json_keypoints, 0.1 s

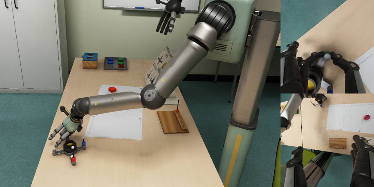R 340 -28 1263, 9 42 -90, 56 -77 -31, 126, tips 0 -75 145, 23 74 147, 0 74 147, -23 74 147. L 648 391 782, 47 -11 -88, -25 -97 -1, 10, tips 0 14 144, 23 -80 145, 0 -14 145, -23 -77 145. Base. Camera -97 1267 1610, 35 -82 -46, -90 -42 6
{"right": {"points": [329.6, -78.6, 1370.8, 299.6, 28.5, 1284.9, 381.4, -84.1, 1240.3], "thumb": [0.0, -75.3, 145.1], "index": [23.0, 73.6, 146.7], "middle": [0.0, 73.6, 146.7], "ring": [-23.0, 73.6, 146.7]}, "left": {"points": [592.3, 404.2, 886.8, 644.6, 376.5, 781.3, 652.2, 405.5, 781.7], "thumb": [0.0, 14.0, 143.7], "index": [23.0, -79.8, 144.5], "middle": [0.0, -13.7, 145.5], "ring": [-23.0, -77.1, 144.8]}, "base": [0.0, 0.0, 0.000]}

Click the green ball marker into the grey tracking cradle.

{"right": {"points": [327.5, -79.3, 1371.4, 297.7, 27.9, 1285.6, 379.5, -84.6, 1241.0]}, "left": {"points": [592.1, 403.6, 890.7, 645.9, 380.5, 785.5, 651.0, 399.8, 785.7], "thumb": [0.0, -7.0, 133.2], "index": [23.0, -78.6, 144.6], "middle": [0.0, 20.2, 125.5], "ring": [-23.0, -77.1, 144.7]}}
